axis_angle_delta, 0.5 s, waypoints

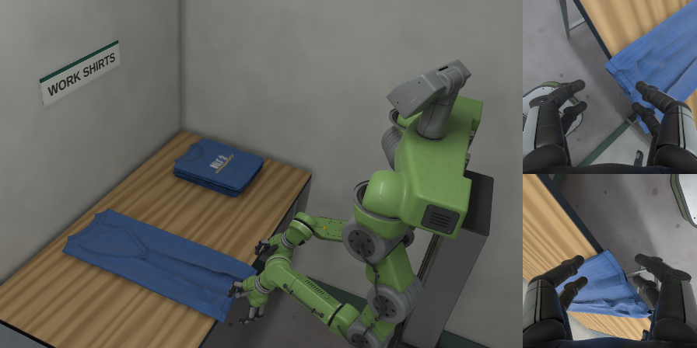R 414 -99 874, 43 -4 -90, -74 57 -37, 72, tips 18 -44 147, 18 44 147, -18 44 147, -18 -44 146. L 416 117 874, 43 -3 -90, 74 -56 37, 72, tips 19 44 147, 18 -44 147, -18 -44 147, -18 44 147. Base. Camera 45 1124 2195, 27 -76 -59, -92 -39 9

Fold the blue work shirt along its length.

right position: -2.2 0.5 -3.1; rotation: -0.48 -0.63 0.61 34.3; gripper: 7.2; thumb: 0.0 0.0 0.0; middle: 0.0 0.0 0.0; ring: 0.0 0.0 0.0
left position: -2.2 -0.6 -3.1; rotation: -0.47 -0.64 0.61 34.4; gripper: 7.2; thumb: 0.0 -0.1 0.0; index: 0.0 0.0 0.0; middle: 0.0 0.1 0.0; ring: 0.0 0.0 0.0
base: 0.0 0.0 0.0
